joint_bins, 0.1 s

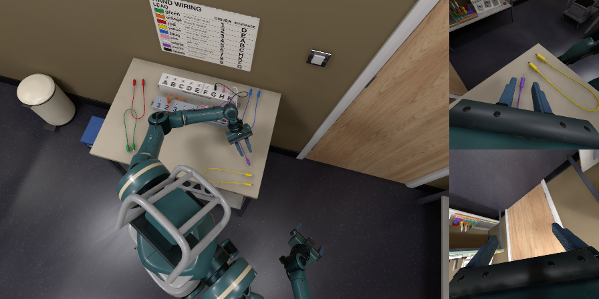R joints 80 89 -109 137 -159 50 -104, 410 -329 99, 71 0 -71, 0 100 0, 110. L joints 53 41 -58 83 106 -76 98, 480 121 80, -15 -70 -70, -94 32 -12, 32. Torso joints 389. Base. Camera 63 -134 1344, 26 24 -93, 74 -68 3

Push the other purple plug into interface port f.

128 128 128 128 128 128 128 255 131 122 126 120 129 123 129 74 128 128 128 128
